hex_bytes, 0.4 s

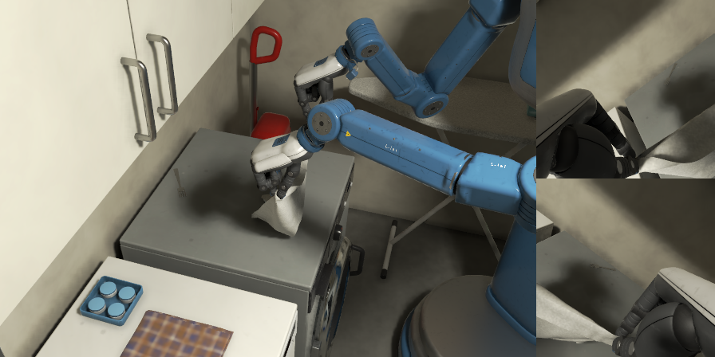R 126 915 1382, 1 100 0, -95 1 31, 0, tips 21 55 177, 23 73 178, 9 64 89, -14 61 79, -31 60 72. L 21 915 1056, 0 100 0, 95 0 -31, 0, tips 21 -56 177, 23 -74 179, 9 -64 89, -14 -61 79, -31 -60 72. Camera 2044, 0 64 77, 100 0 0

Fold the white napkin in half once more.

7F27FD639800800800FF880080080080080080080080080080080080080080080080580162D800800800FEF800800800800800800800800800800800800800800800
